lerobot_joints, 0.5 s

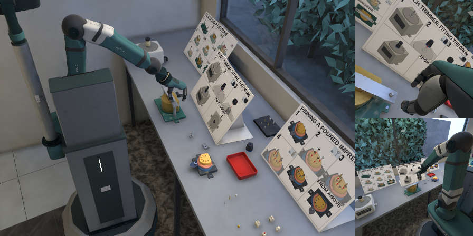R joints 103 -2 132 13 0, -24 -426 943, 0 0 -100, -23 -97 0, 22, tips 15 22 124, 15 73 126, 6 44 74. Torso joints 527. Base. Camera -1224 29 1940, 71 -27 -66, -35 -94 0
{"j1.pos": 103.1, "j2.pos": -2.1, "j3.pos": 132.1, "j4.pos": 13.2, "j5.pos": 0.3, "grip.pos": 23, "thumb_x.pos": 15.2, "thumb_y.pos": 21.6, "thumb_z.pos": 124.5, "index_x.pos": 15.4, "index_y.pos": 73.4, "index_z.pos": 125.6, "middle_x.pos": 6.4, "middle_y.pos": 43.5, "middle_z.pos": 74.3, "t1.pos": 527.4, "forward.pos": 0.0, "left.pos": 0.0, "turn_left.pos": 0.0}

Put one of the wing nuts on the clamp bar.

{"j1.pos": 110.7, "j2.pos": 2.8, "j3.pos": 129.4, "j4.pos": 10.9, "j5.pos": -0.3, "grip.pos": 14, "thumb_x.pos": 15.3, "thumb_y.pos": 25.2, "thumb_z.pos": 123.9, "index_x.pos": 15.5, "index_y.pos": 68.3, "index_z.pos": 125.2, "middle_x.pos": 6.3, "middle_y.pos": 43.5, "middle_z.pos": 74.2, "t1.pos": 527.4, "forward.pos": 0.2, "left.pos": 0.0, "turn_left.pos": 0.0}
